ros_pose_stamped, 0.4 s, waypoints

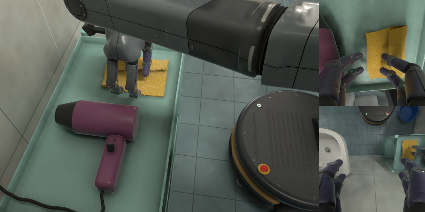R 679 -90 1123, 0 0 -100, 0 100 0, 151, tips 22 -87 176, 22 87 176, -22 87 176, -22 -87 176. L 673 256 844, 0 -2 -100, -12 -99 2, 48, tips 22 33 176, 22 -34 176, -22 -32 176, -22 32 176. Camera 538 698 1356, 9 -58 -81, -99 -15 -1
right_pose: {position: {x: 0.6794, y: -0.0902, z: 1.1229}, orientation: {x: 0.000, y: -1.000, z: 0.000, w: 0.000}}
right_gripper: {position: 0.1513}
right_thumb: {thumb_x: 0.0221, thumb_y: -0.0874, thumb_z: 0.1760}
right_index: {index_x: 0.0221, index_y: 0.0872, index_z: 0.1761}
right_middle: {middle_x: -0.0221, middle_y: 0.0872, middle_z: 0.1761}
right_ring: {ring_x: -0.0221, ring_y: -0.0872, ring_z: 0.1761}
left_pose: {position: {x: 0.6731, y: 0.2560, z: 0.8436}, orientation: {x: 0.998, y: -0.060, z: 0.000, w: 0.009}}
left_gripper: {position: 0.0477}
left_thumb: {thumb_x: 0.0218, thumb_y: 0.0333, thumb_z: 0.1756}
left_index: {index_x: 0.0221, index_y: -0.0336, index_z: 0.1763}
left_middle: {middle_x: -0.0221, middle_y: -0.0325, middle_z: 0.1762}
left_ring: {ring_x: -0.0221, ring_y: 0.0324, ring_z: 0.1758}

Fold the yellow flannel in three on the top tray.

right_pose: {position: {x: 0.6796, y: -0.0905, z: 1.1227}, orientation: {x: 0.000, y: -1.000, z: 0.000, w: 0.000}}
left_pose: {position: {x: 0.6731, y: 0.2555, z: 0.8247}, orientation: {x: 0.998, y: -0.061, z: 0.000, w: 0.009}}
left_gripper: {position: 0.0473}
left_thumb: {thumb_x: 0.0218, thumb_y: 0.0334, thumb_z: 0.1756}
left_index: {index_x: 0.0221, index_y: -0.0339, index_z: 0.1763}
left_middle: {middle_x: -0.0221, middle_y: -0.0321, middle_z: 0.1761}
left_ring: {ring_x: -0.0221, ring_y: 0.0320, ring_z: 0.1759}
